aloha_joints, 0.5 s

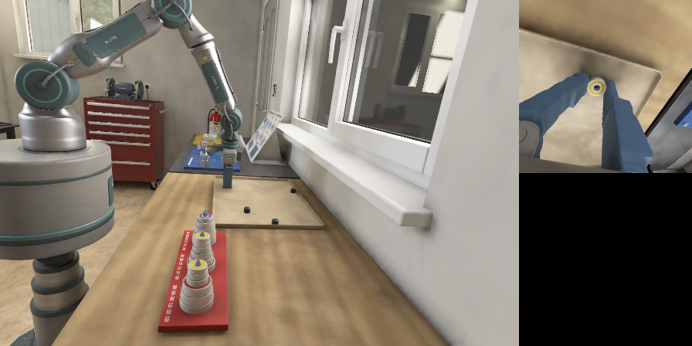R joints 10 46 107 20 26 -5, 564 -54 817, 6 15 -99, 39 91 16, 28. Torso joints 200. Base. Camera 116 -991 1156, 51 81 -27, 86 -51 9
[0.171, 0.801, 1.872, 0.356, 0.455, -0.086, 0.31, 0.200, 0.000, 0.000, 0.000]

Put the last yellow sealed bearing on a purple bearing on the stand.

[0.183, 0.731, 1.895, 0.328, 0.501, -0.066, 0.00, 0.200, 0.000, 0.000, 0.000]
